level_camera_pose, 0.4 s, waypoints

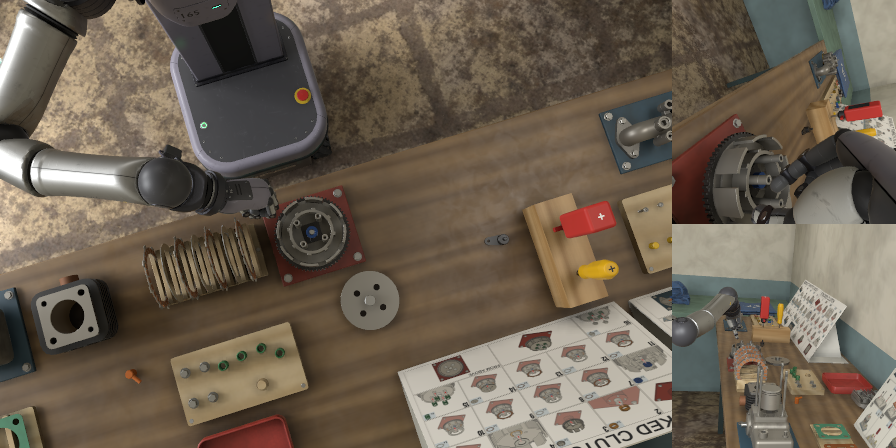R -123 974 131, 11 94 -32, 95 -1 30, 7, tips 13 26 105, 13 54 105, 6 37 62, -8 34 55. Base. Camera 1122, 0 99 11, 100 0 0
R469743283511594468595499530007t500500500i500500500m500500500r500500500 B500500500

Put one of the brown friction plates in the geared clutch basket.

R459742273511592463596500530000t500505499i501494498m500500499
